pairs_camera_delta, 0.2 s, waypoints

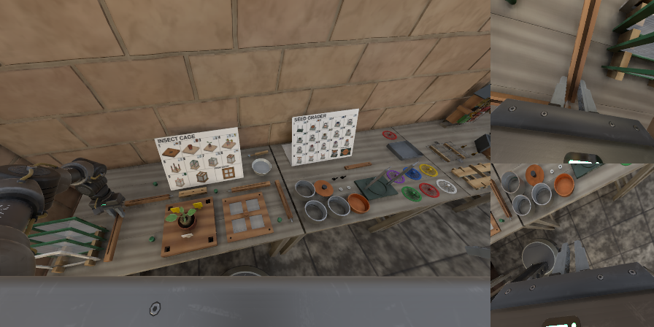R 601 227 423, 0 31 95, 100 0 0, 11. L -601 245 779, 5 79 61, -98 16 -13, 21. Base. Head 0 52. Camera 828, 0 -62 -79

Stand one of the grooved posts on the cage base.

R: position x=+0 y=+0 z=+0 | L: position x=+22 y=-26 z=-44 rotation rx=+0.5 ry=+3.1 rz=-0.1 grip=-12 | base forward=+0 left=+0 turn_left=+0.0
